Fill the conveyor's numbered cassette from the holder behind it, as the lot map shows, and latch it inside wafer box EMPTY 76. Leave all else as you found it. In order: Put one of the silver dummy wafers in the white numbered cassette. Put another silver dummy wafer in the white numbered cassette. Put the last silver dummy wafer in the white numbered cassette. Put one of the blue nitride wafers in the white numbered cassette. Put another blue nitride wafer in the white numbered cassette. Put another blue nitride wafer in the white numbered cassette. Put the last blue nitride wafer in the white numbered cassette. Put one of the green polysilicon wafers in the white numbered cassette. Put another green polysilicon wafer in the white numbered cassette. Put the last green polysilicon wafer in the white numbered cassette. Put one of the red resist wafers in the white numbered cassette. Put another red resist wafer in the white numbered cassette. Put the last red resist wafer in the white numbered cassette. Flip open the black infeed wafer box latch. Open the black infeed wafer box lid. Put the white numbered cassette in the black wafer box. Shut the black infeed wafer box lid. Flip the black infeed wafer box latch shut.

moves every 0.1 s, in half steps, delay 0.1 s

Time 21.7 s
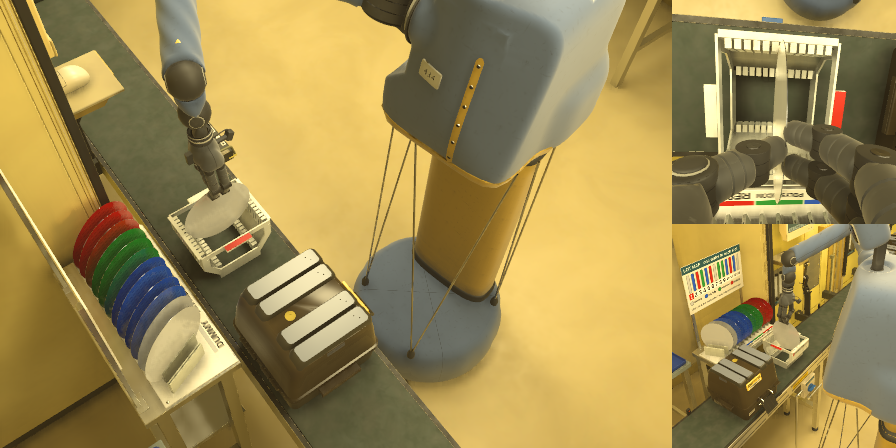C557 R428884527506600493559491419000t500491676i515509677m485509677e407762633

R502514498t500514493i500487494m500487494
R502532498500500502500e497528492
R502544498e495544497
R502546500
R502540502500500500500
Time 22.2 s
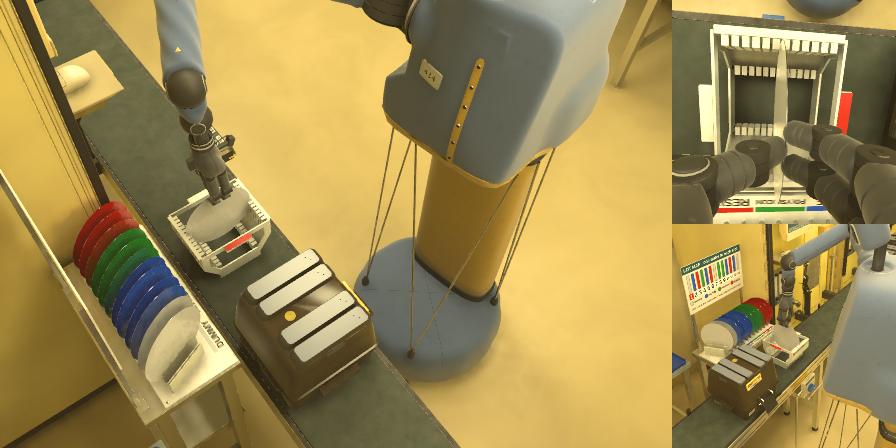C557 R428891526505600493559492419000t500491676i515509677m485509677e406767631

R504532501
R504520499
R504512499
hold
hold
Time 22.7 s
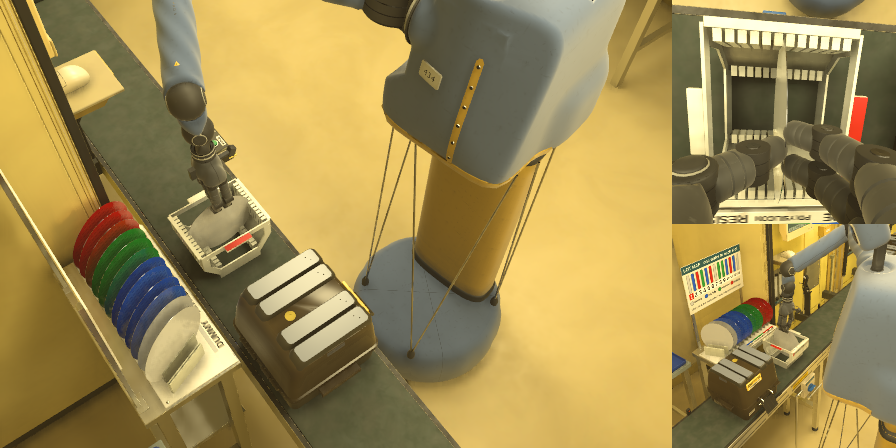C557 R427899526505600494559492420000t500491676i515509677m485509677e405771629

hold
Rt500507497i500494497m500493497
Rt500500501i500499500m500499500
Rt500499500i500501500m500502500
Rt500498500i500503500m500503500
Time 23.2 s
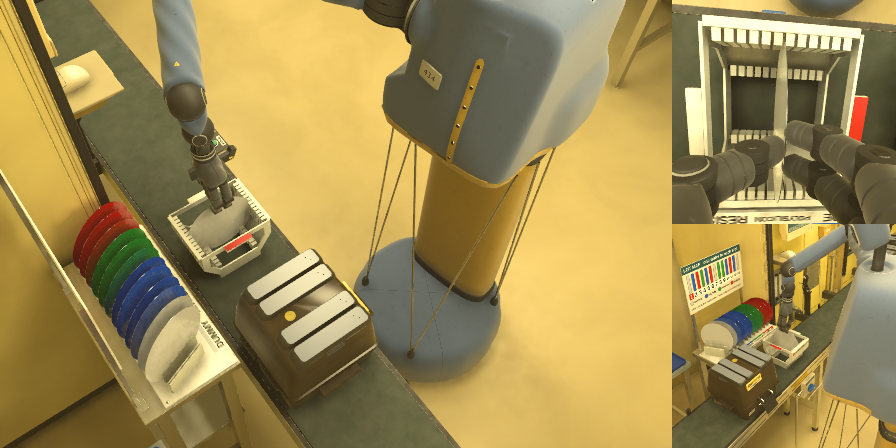C557 R427899526505600493559491420000t500490677i515510678m485510678e405771629

Rt500497499i500504500m500504500
Rm500503500
Rt500497500
Rt500497500i500501500
Ri500501500m500501500
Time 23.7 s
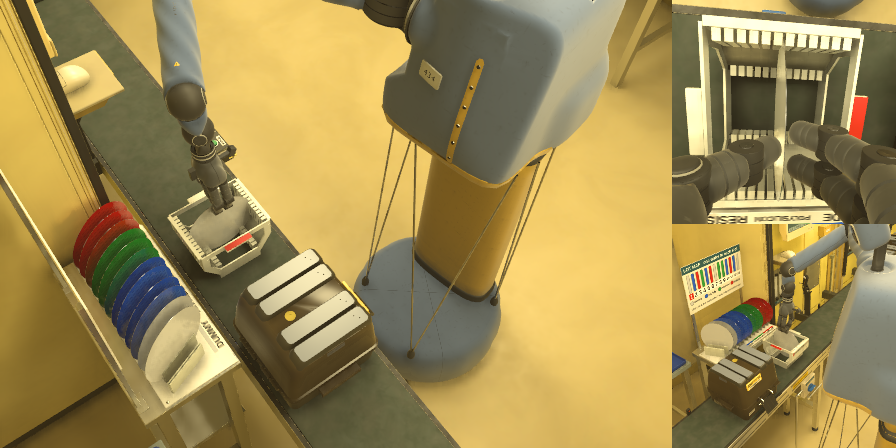C557 R427899526505600493559491420005t500486676i515514678m485514678e405771629

Ri500501500
hold
Rt500499501
hold
R502484500
R502460500
R501434484500498500500e502474502
R497416456500496500500e497458468
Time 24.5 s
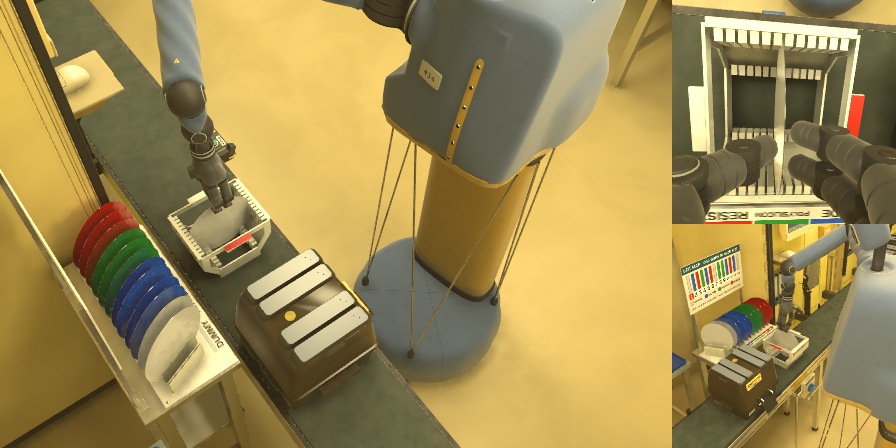C557 R427895526505600493559491419009t500483677i515515678m485515678e406770631

R491412418502492502500
R484420387502490502500
R479428368502488500500
R478434364502488500500e491450372
R480442363500486502500e497454371
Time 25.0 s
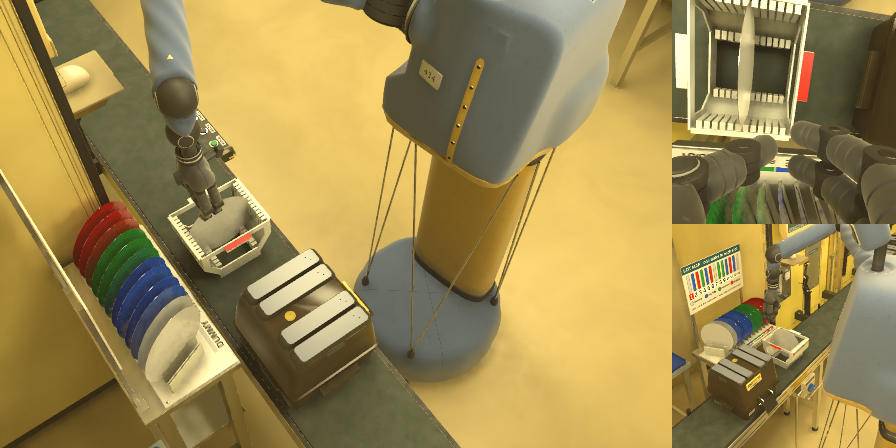C557 R423875503505600494564492424009t500483677i515515678m485515678e403757610

R480454361500486502500e503466368
R479470358500484502500e508480363
R478484354498482502500e515488358
R476496350499480504500e521496357
R476502352499482504500e529502353
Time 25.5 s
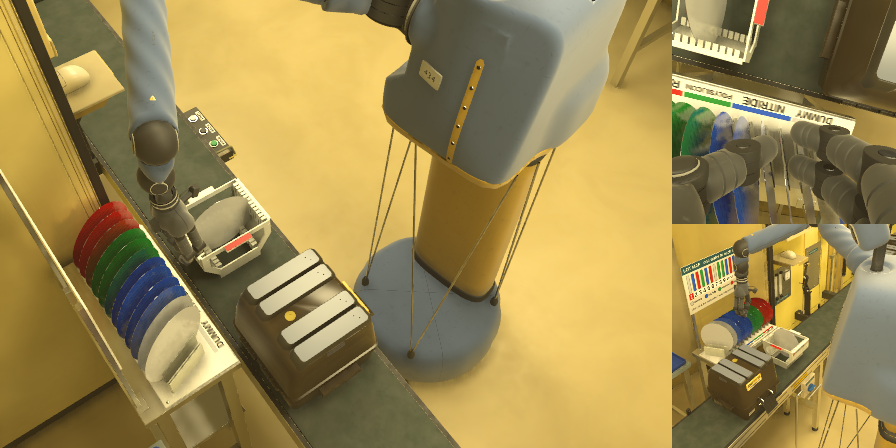C557 R417865465506600496575493434009t500483677i515515678m485515678e404748572

R479504360499482504500
R482506377499484504500
R486518411499488504500
R493538455498494502500
R497548484
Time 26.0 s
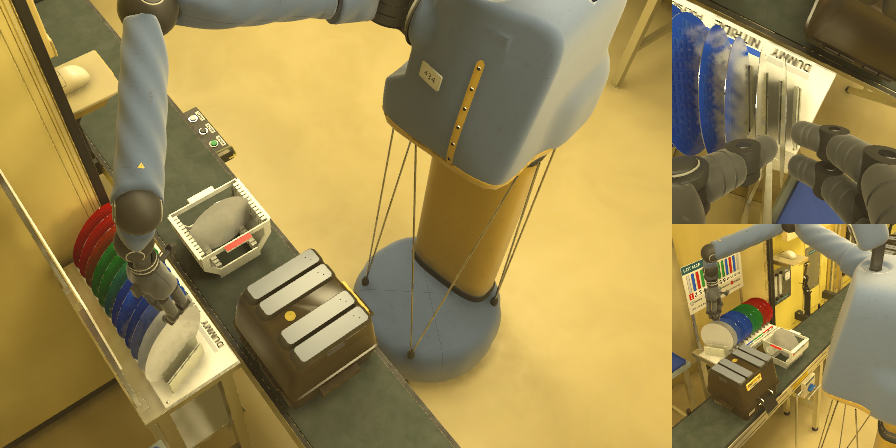C557 R411868431505600498584495446009t500483677i515515678m485515678e413749537

R500542500e500526488
R506528501
R512516496
R511510494
R508504497
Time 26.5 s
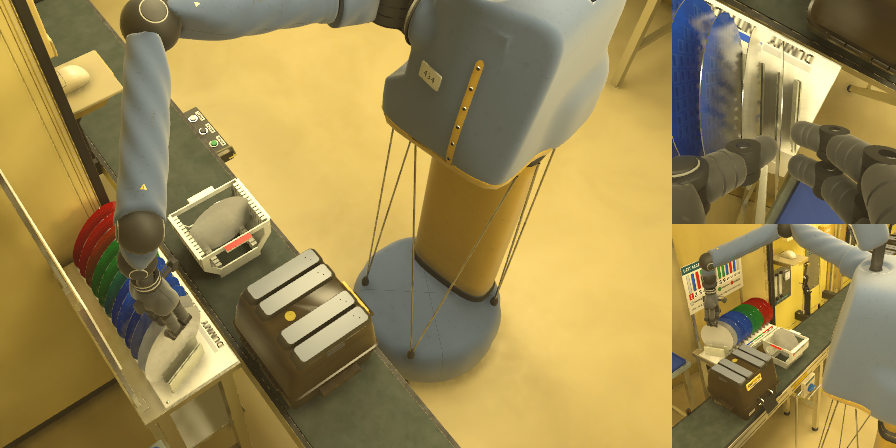C557 R411877428505600498584495447009t500483677i515515678m485515678e414754533

hold
hold
hold
hold
Rt500506500i500495500m500495500
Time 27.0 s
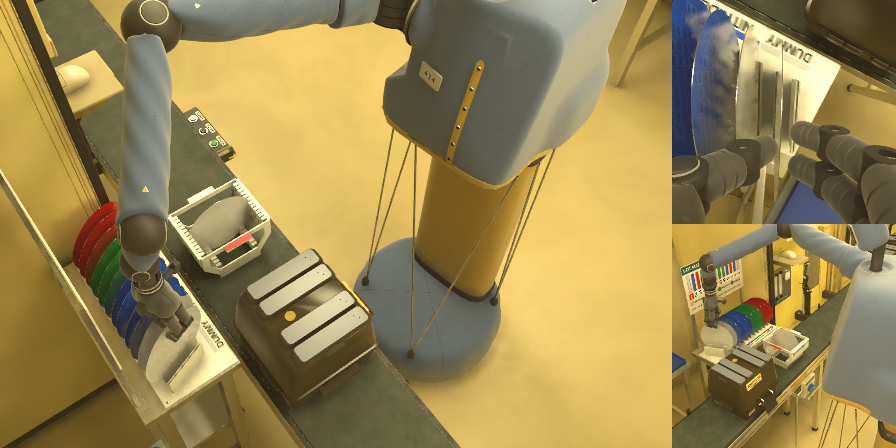C557 R411878428505600497584495447009t500483677i515515678m485515678e414755533

hold
Rt500506500i500495500m500495500
Rt500505500i500495500m500495500
Rt500507497i500496498m500496498
Rt500512494i500491496m500491496
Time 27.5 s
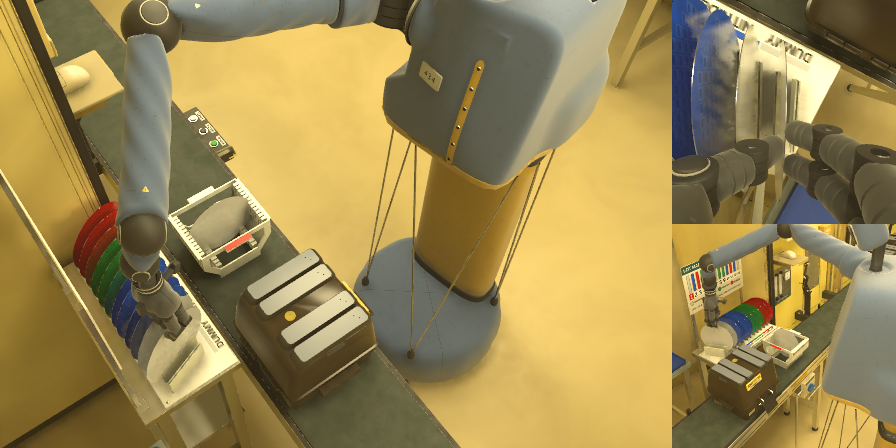C557 R411878428505600497584495447000t500489678i515509679m485510679e414755533

R504488501t500517491i500488494m500487494
R504472501
R502458502498498498500t500516492i500487494m500487494
R502454502
R502466502500500498500
